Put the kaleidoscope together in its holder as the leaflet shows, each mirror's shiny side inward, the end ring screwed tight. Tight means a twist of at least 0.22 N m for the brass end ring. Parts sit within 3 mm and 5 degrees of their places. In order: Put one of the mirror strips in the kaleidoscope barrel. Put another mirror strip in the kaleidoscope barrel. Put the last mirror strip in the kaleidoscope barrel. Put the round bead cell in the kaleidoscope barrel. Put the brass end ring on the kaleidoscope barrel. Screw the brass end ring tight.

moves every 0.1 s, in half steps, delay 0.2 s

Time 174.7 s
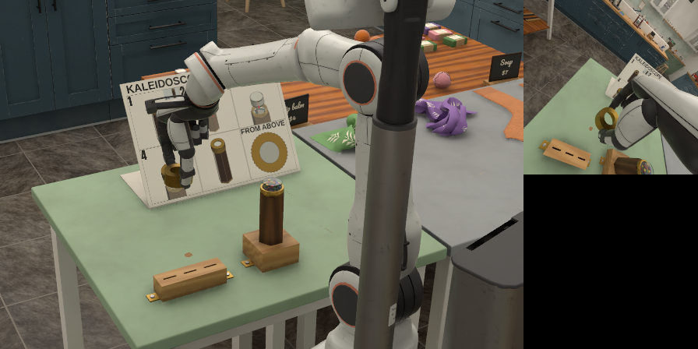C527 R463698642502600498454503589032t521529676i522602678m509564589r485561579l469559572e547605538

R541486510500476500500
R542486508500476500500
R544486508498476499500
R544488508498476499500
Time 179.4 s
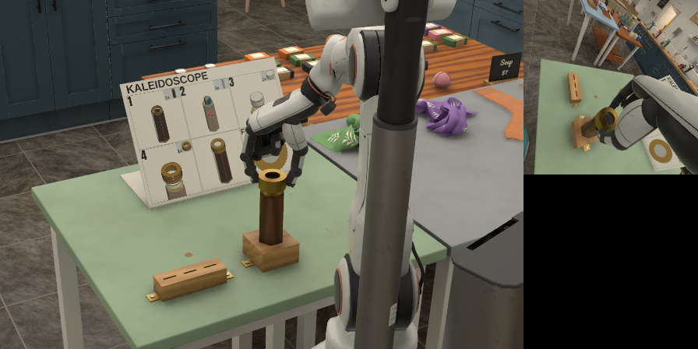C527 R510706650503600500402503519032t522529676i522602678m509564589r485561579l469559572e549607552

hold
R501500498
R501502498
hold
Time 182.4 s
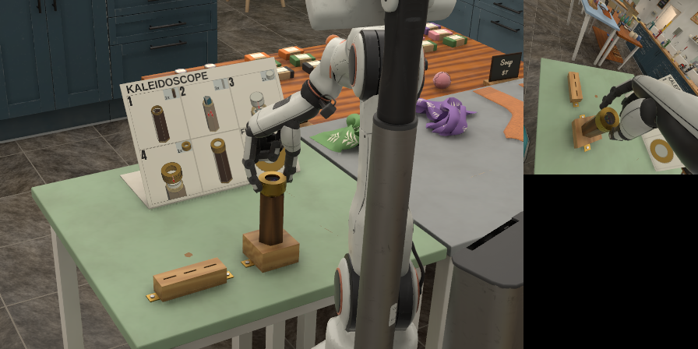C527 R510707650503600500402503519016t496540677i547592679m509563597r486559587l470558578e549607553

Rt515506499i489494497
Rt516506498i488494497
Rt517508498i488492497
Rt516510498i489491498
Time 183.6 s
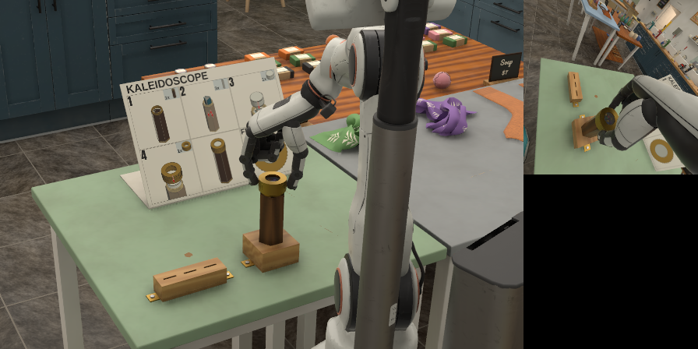C527 R510707650503600500402503519038t521525677i522606678m509563599r486559588l469558579e549607552

Rt486512499i514489499
Rt497512499i502489499
Rt506512500i495488499
Rt508512500i493489498
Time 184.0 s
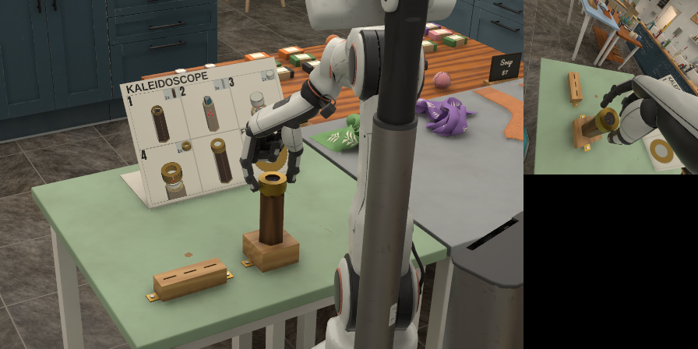C527 R510707650503600500402503519023t495535676i549596678m509563599r486559588l469558579e549607552

Rt510508501i494492499
Rt511507500i493493498
R501500498t513506500i491494498
Rt515505499i489494497
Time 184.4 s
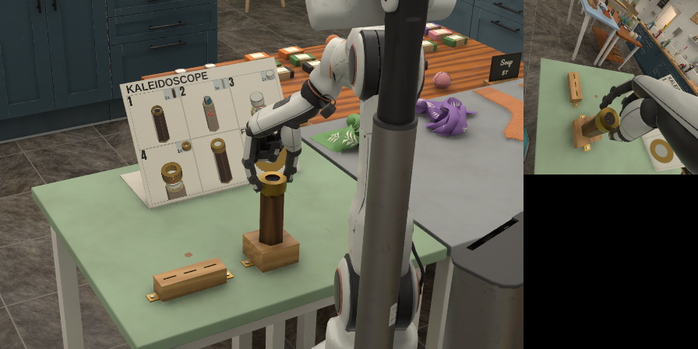C527 R510707650503600500402503519017t496539677i547592678m509563599r486559588l469558579e549607552

Rt516506498i487494497
Rt517507498i487493497
Rt517509498i488491498
Rt515511498i491490498
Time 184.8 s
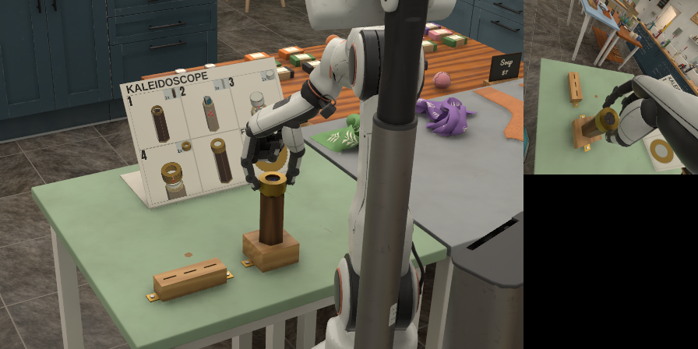C527 R510707650503600500402503519027t505532677i538598678m509563599r486559588l469558579e549607553

Rt511513498i493489498
Rt504499500i496501500
Rt501496500i499504500
Rt498496500i502504500
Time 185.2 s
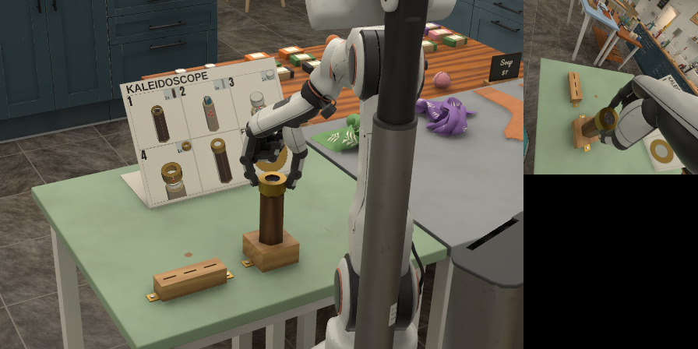C527 R510707650503600500402503519033t521529677i523602678m509563599r486559588l469558579e549607553

Rt491499500i510501500
Rt481504500i519496500
Rt476509500i523490500
Rt481512500i517489500
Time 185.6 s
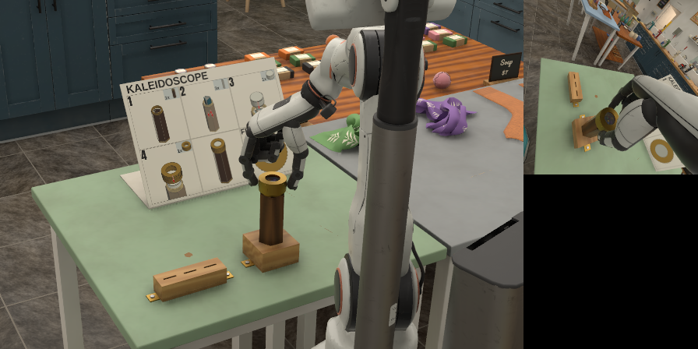C527 R510707649503600500402503519038t519525677i525606678m509563599r486559588l469558579e549607552

Rt492511499i507490499
Rt503512499i497489498
Rt508512499i493488498
Rt510508501
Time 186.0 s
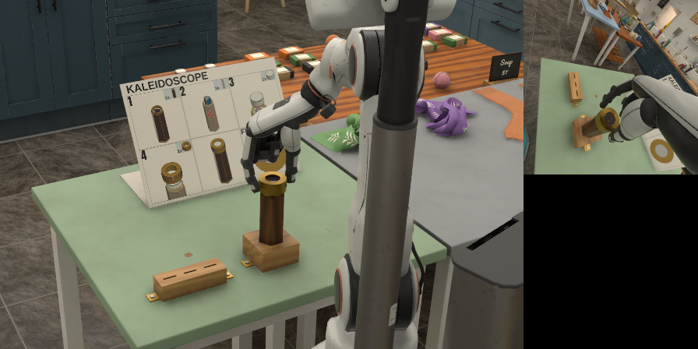C527 R510707650503600500402503519021t494537677i549594678m509563599r486559588l469558579e549607552

Rt511507500i494492498
Rt512506500i492493498
Rt514506499i490494497
Rt515506499i488494498
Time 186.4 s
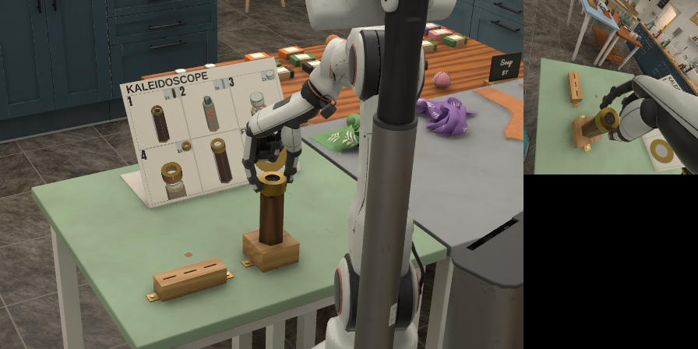C527 R510707650503600500402503519018t497538677i547592678m509563599r486559588l469558579e549607552

Rt516507498i487494497
Rt516508498i487492498
Rt515510498i489491498
Rt512512498i492490498
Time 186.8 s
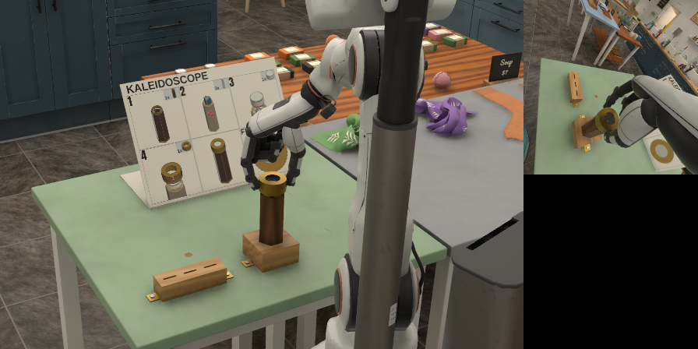C527 R510707650503600500402503519028t508531677i535599679m509563599r486559588l469558579e549607553

Rt505500500i495501500
Rt502497500i498503500
Rt500496500i500504500
Rt495497499i506502499
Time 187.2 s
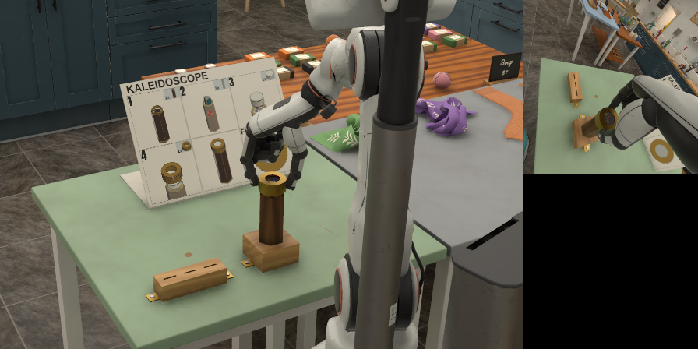C527 R510707650503600500402503519033t522529677i522603678m509563599r486559588l469558579e549607553

Rt484501500i515499500
Rt477507500i522493500
Rt477511500i521489500
Rt488511499i512489499
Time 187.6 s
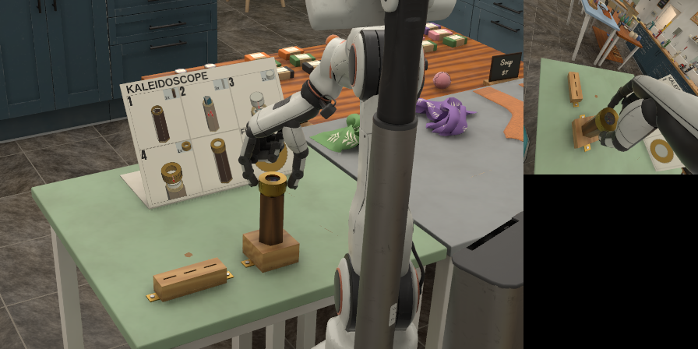C527 R510707650503600500402503519038t515525677i529605678m509563599r486559588l469558579e549607552

Rt500512499i501489499
Rt508513500i494488499
Rt509511500i493489498
Rt510507500i493492498
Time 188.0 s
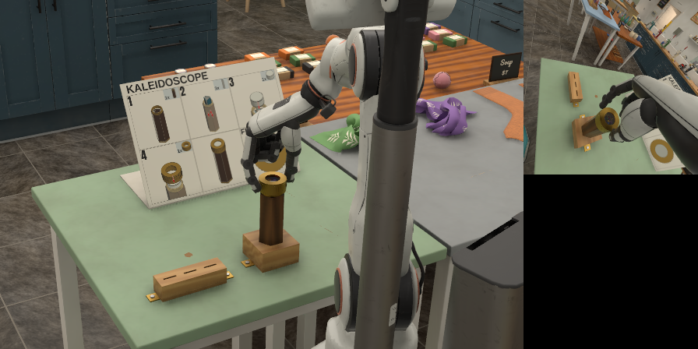C527 R510707650503600500402503519018t494538676i549592678m509563599r486559588l469558579e549607552

Rt511506500i492493498
Rt513505500i490494498
Rt515506499i489494497
Rt516506498i488494497
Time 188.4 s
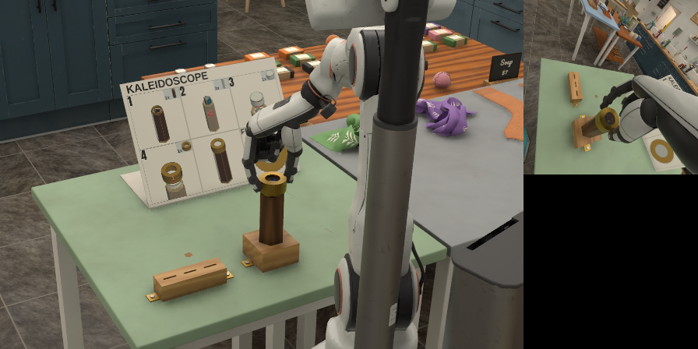C527 R510707650503600500402503519019t498538677i545593678m509563599r486559588l469558579e549607553

Rt517508498i488493497
Rt516509498i489491498
Rt514511498i491490498
Rt511512498i494489498
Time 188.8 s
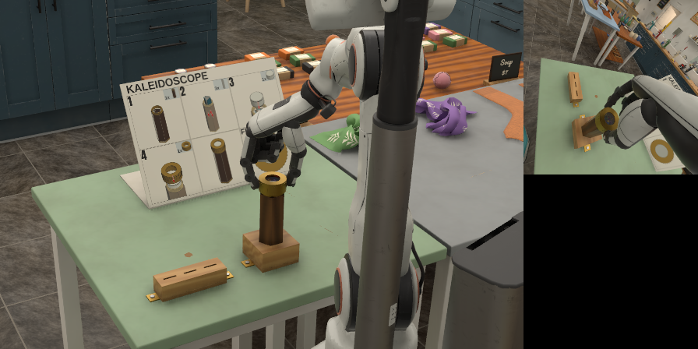C527 R510707650503600500402503519029t508531677i534599678m509563599r486559588l469558579e549607553

Rt504498500i497502500
Rt500496500i499504500
Rt497496500i503504500
Rt488499500i511501500
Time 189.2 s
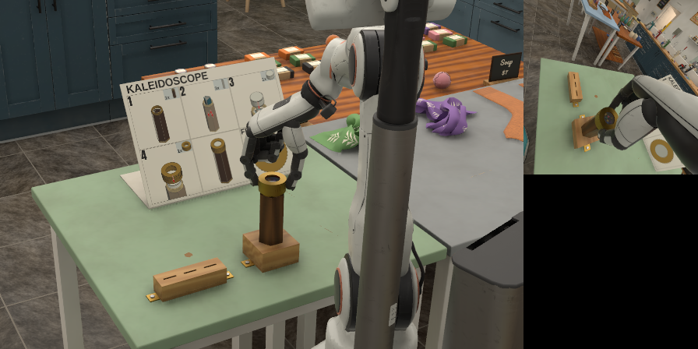C527 R510707650503600500402503519033t523528677i522603678m509563599r486559588l469558579e549607553

R501500498t479505500i520495500
Rt476510500i523490500
Rt483512499i516489499
Rt495512499i505489499
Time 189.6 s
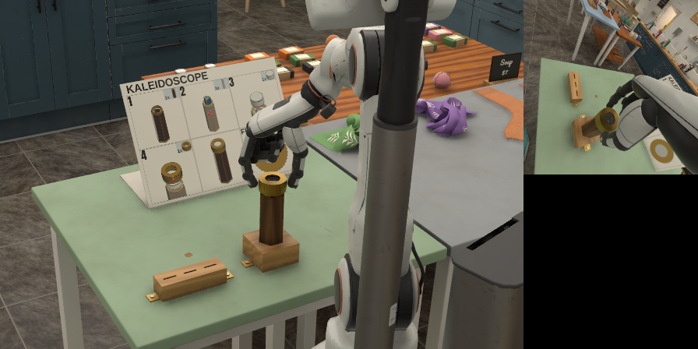C527 R510707649503600500402503519036t510526677i534605679m509563599r486559588l469558579e549607552

Rt505512500i496489499
Rt509512500i493488498
Rt510508500i494491498
Rt510507500i493492498
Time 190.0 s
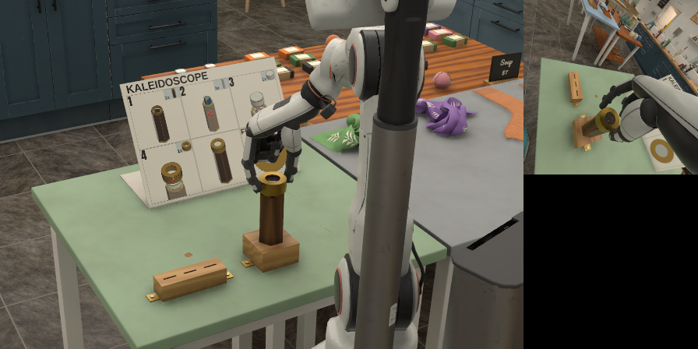C527 R510707649503600500402503519018t494538676i549592678m509563599r486559588l469558579e549607552

Rt511506500
Rt512506500i492493498
Rt512507500i491493498
Rt513507499i490493497
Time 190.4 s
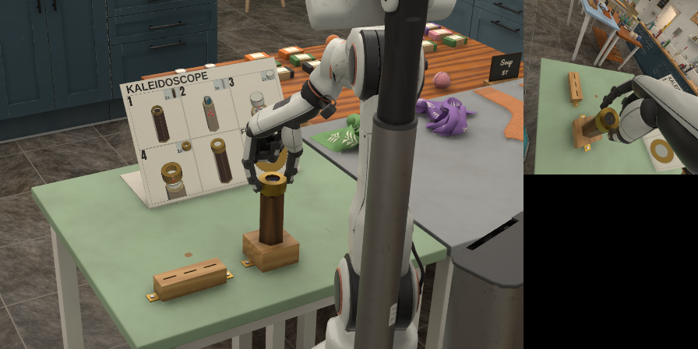C527 R510707649503600500402503519020t498537677i545593679m509563599r486559588l469558579e549607553

Rt513508499i491493497
Rt513509498i492492497
Ri494491498
Rt502499500i498501500
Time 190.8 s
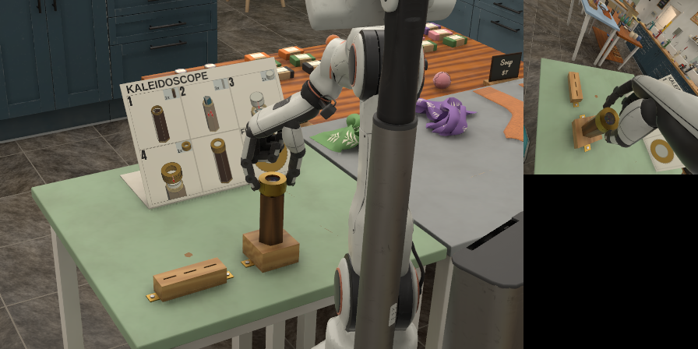C527 R510707650503600500402503519028t506532677i537599678m509563599r486559588l469558579e549607553

Rt499497500i500503500
Rt498497500i502503500
Rt495499500i505501500
Rt489503500i510497500
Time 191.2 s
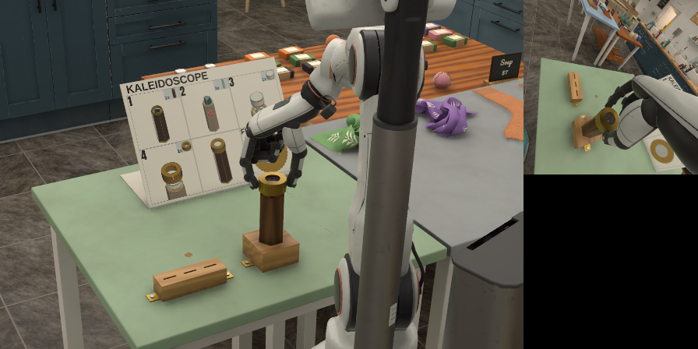C527 R510707650503600500402503519033t510529677i533602679m509563599r486559588l469558579e549607553

Rt486508500i513493500
Rt488509500i511492500
Rt495509499i504492499
Rt504511500i497490499
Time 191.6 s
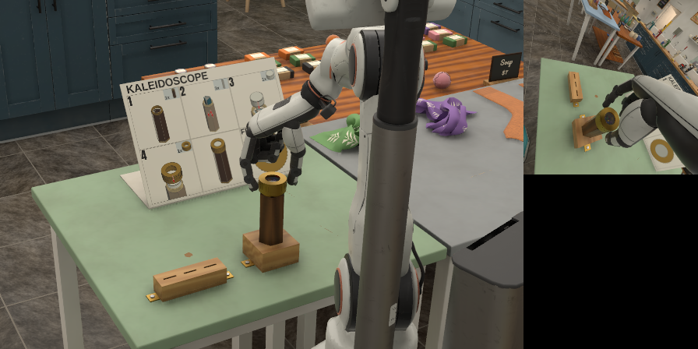C527 R510707649503600500402503519030t499530677i544600679m509563599r486559588l469558579e549607552

Rt508512500i493488498
Rt511508500
Ri494491498
hold
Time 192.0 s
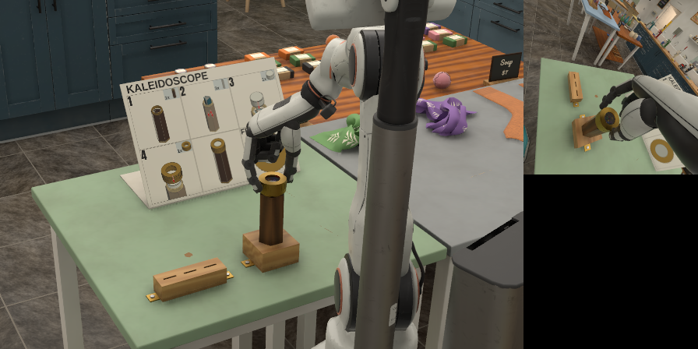C527 R510707649503600500402503519017t495539677i548592678m509563599r486559588l469558579e549607552

Ri494491498
Rt508508500
Ri495492498
Rt509508500i495492498
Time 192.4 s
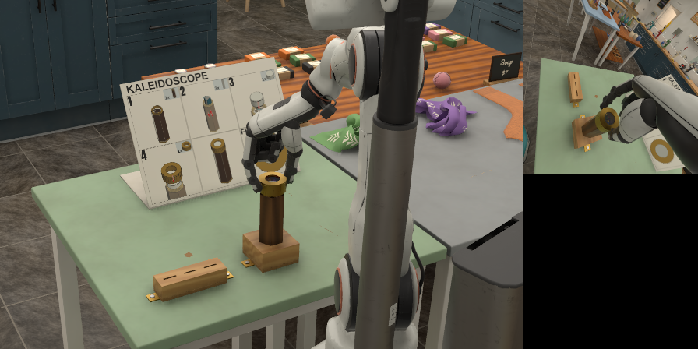C527 R510707650503600500402503519019t498538677i546592679m509563599r486559588l469558579e549607553

hold
Ri495491498
Rt505511499i495490497
Rt502507499i498494498
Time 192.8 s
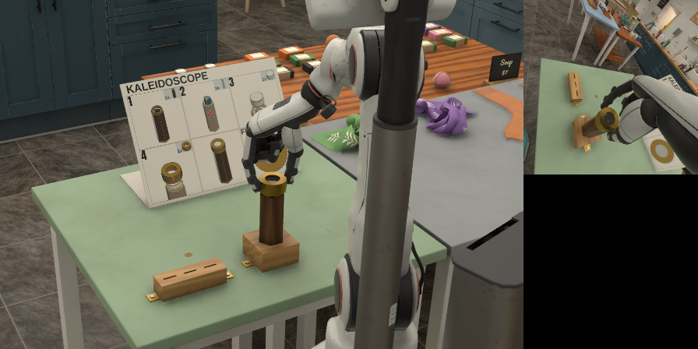C527 R510707650503600500402503519020t499537677i545594679m509563599r486559588l469558579e549607553

Rt498500500i502500499
Rt496497500i503503500
Rt501495500i498506500
Rt510492500i489509500
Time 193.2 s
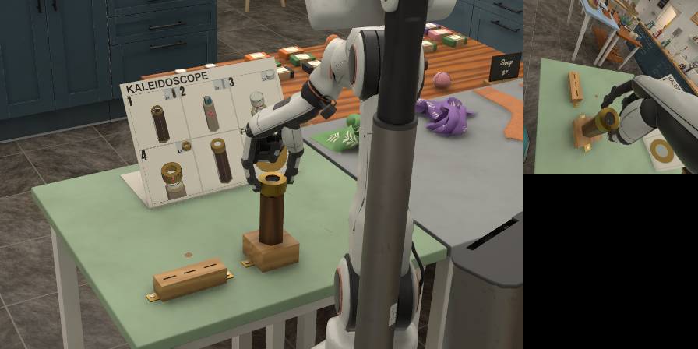C527 R510707650503600500402503519021t498537676i545595678m509563599r486559588l469558579e549607553

Rt520491500i481509500
Rt521493500i480506500
Rt497501500i502499500
Rt502500500i497501500m500499505r500500503l500499502
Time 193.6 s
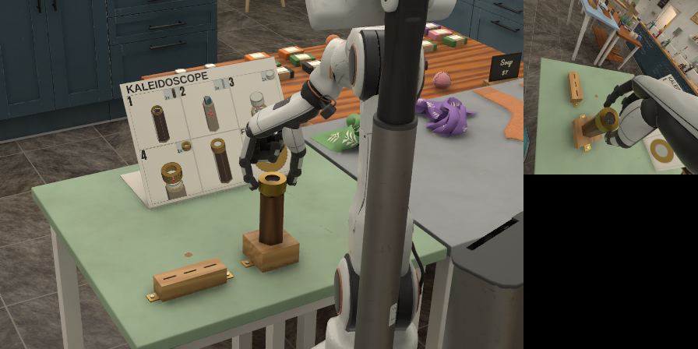C527 R510707649503600500402503519034t508529677i535604678m509563599r486559588l469558579e549607552

Rt506499500i495501500m500499507l501498504
Rt510507500i490504500r500498506l501498505
Ri496497500r500498504
Rt501506500i499495500
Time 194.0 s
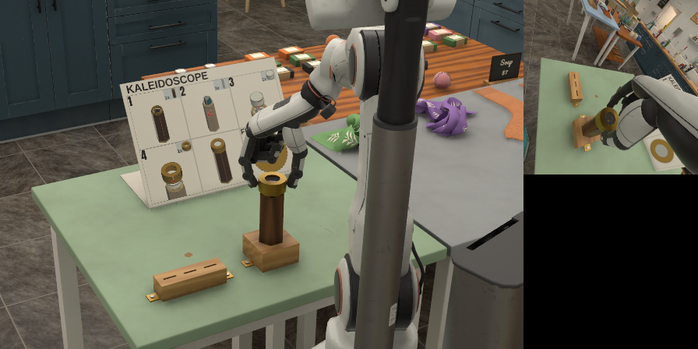C527 R510707649503600500402503519036t517527677i526607678m509562603r486559590l469557581e549607552

Rt501498500i500494500
Rt501506499i500496499m500500499r500500499
Rt501512497i501493498m500500496r500501496l500501497
Rt501518497i501490498m500499495r500500496l501501496
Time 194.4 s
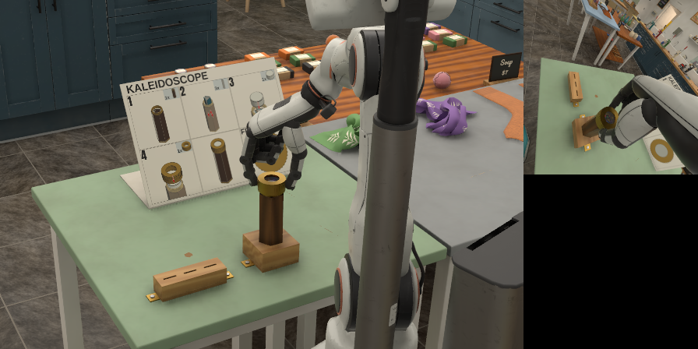C527 R510707649503600500402503519032t521530677i521605679m509562605r486557594l470556584e549607552

Rt501515497i501488498m500500495r500500496
Rm500500495r500500496l501501497
Rm500500496r500500496l501501497
Rm500500496r500501496l500501497
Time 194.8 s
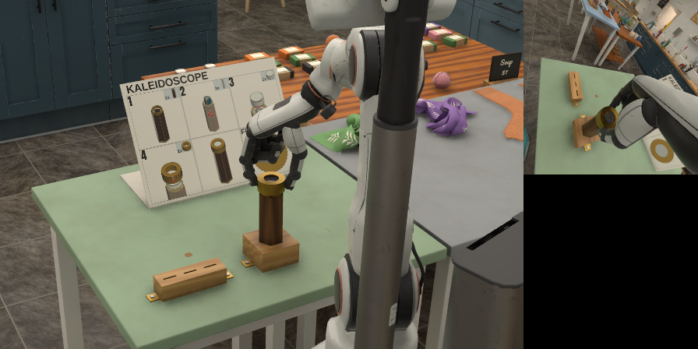C527 R510707649503600500402503519030t521533677i521606678m509561600r486557590l470557581e549607552

Rm500500496r500501496l500501497
Rm500500496r500501496l500501497
Rm500500496r500501496l500501497
hold
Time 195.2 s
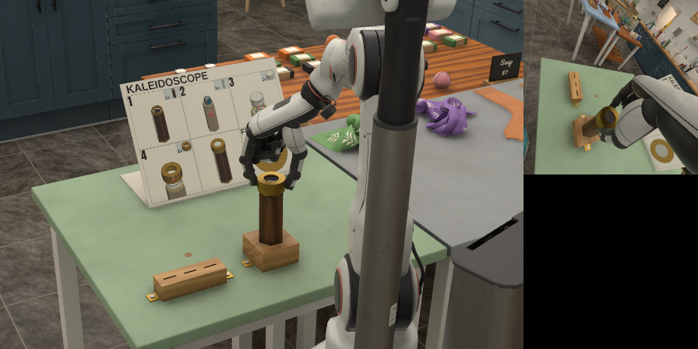C527 R510707649503600500402503519030t521533677i521605678m509562595r486558585l470558577e549607552

Rm500502498r499502498l500501498
hold
Rm500502498r499502498
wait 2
Rt501510498i501490498m500500502r500499501l500500501
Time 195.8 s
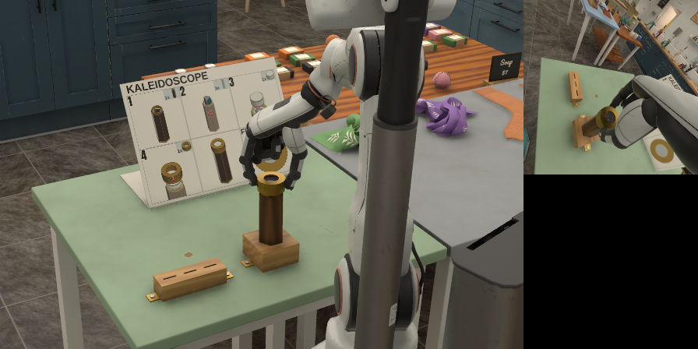C527 R510707649503600500402503519031t521533677i521605678m509563590r486560580l469560573e549607552

Rt500498500i500502500m500499503r500499503l500499502
Rt499495500i501505500m500499504r500499504l501499503
Rt490497500i509503500m500500504l501499503
Rt480504500i520497500r500500503
Rt474512500i525490500m500500503l501500502
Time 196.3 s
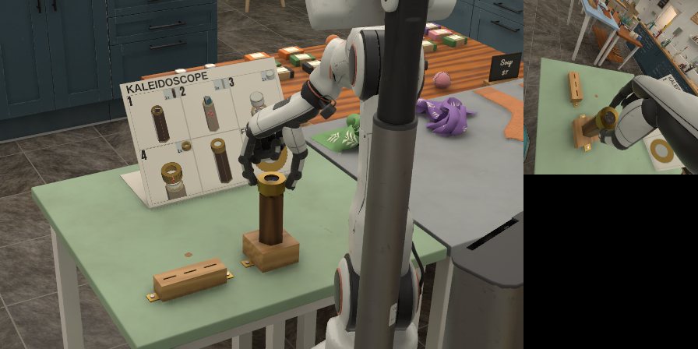C527 R510707649503600500402503519036t520528677i522609678m509563592r486559583l469559575e549607552

Rt479514499i520488500r500500502
Rt492514499i508488500m500500502l500500502
Rt504514500i497487499m500500502r500499502
Rt511515501i492486498
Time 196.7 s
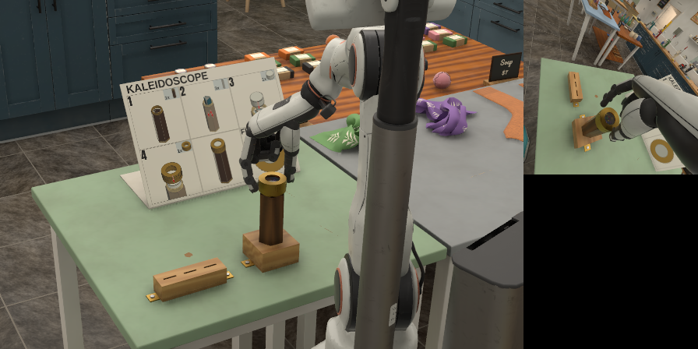C527 R510707649503600500402503519020t491539676i551598678m509563596r486559586l469559578e549607552

Rt513509502l501500501
Rt513508501i492491497m500500501
Rt514507500i490492497
Rt516507499i488493497r500500501
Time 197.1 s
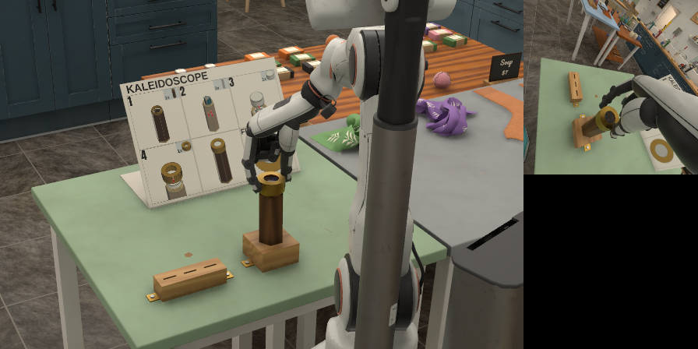C527 R510707650503600500402503519013t494544677i549593678m509563598r486558587l469558579e549607552

Rt518507498i487493497
Rt520509497i486493497
Rt520511497i486491497
R501498498t518513497i487489498
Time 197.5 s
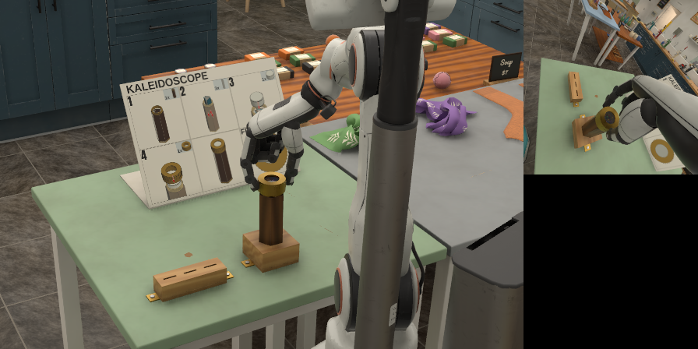C527 R510707649503600500402503519025t504535677i538601678m509563598r486558588l469558579e549607553

Rt514515497i491487498m500500501
Rt506501499i494501500
Rt502498499i497504500
Rt501496499i499505500l500500501
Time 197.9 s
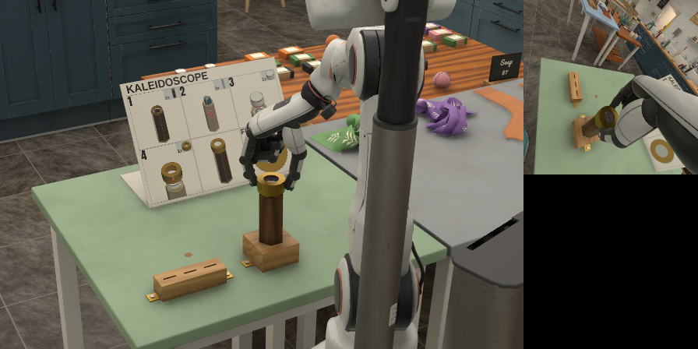C527 R510707650503600500402503519031t522532677i522605678m509563599r486558588l469558579e549607553

Rt494498500i504503500
Rt483501500i516499500
Rt473509500i526492500
Rt473515499i526487500
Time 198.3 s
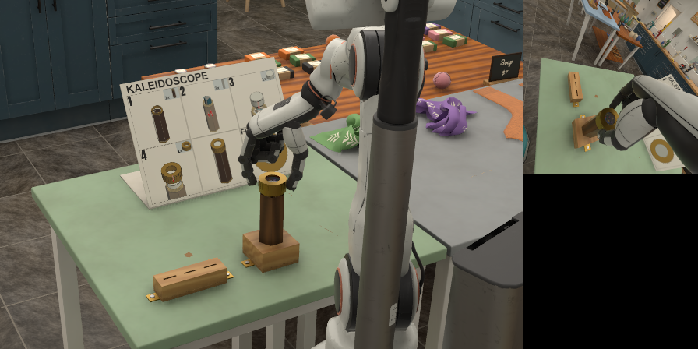C527 R510707649503600500402503519038t520528677i523610678m509563599r486558588l469558580e549607552

Rt484515498i514487499
Rt499514500i502487499
Rt509514501i493487498
Rt512514501i492487498
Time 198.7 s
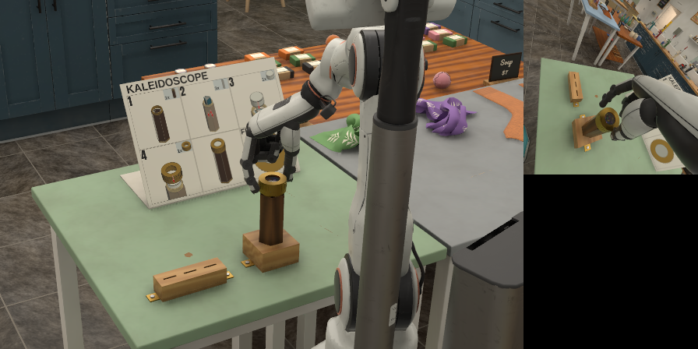C527 R510707649503600500402503519016t490542676i551595678m509563599r486558588l469558580e549607552

Rt513509501i493491498
Rt514507501i491492498
Rt516505500i489493497
Rt517506499i487493497
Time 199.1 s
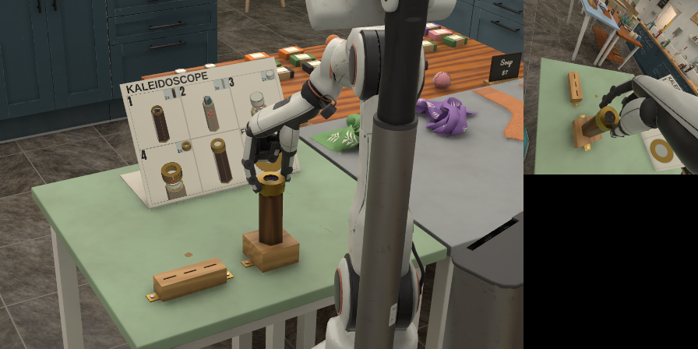C527 R510707649503600500402503519013t494545677i549594678m509563599r486558588l469558580e549607552

Rt519507498i486493497
Rt520509497i486492497
Rt519512496i486490497
Rt517515496i489488497
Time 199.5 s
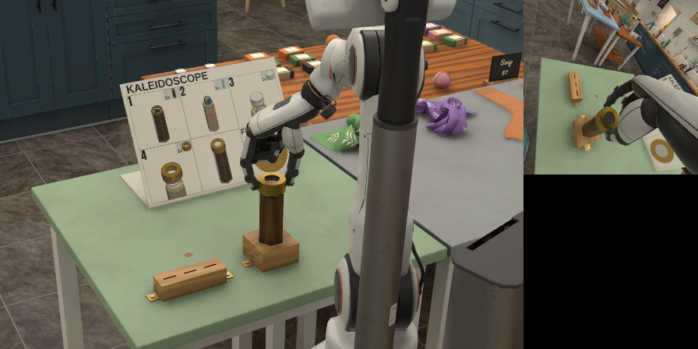C527 R510707649503600500402503519027t507534677i535601678m509563599r486558588l469558580e549607552

Ri494487498
Rt504500499i497503500
Rt501497499i499506500
Rt498497500i501505500
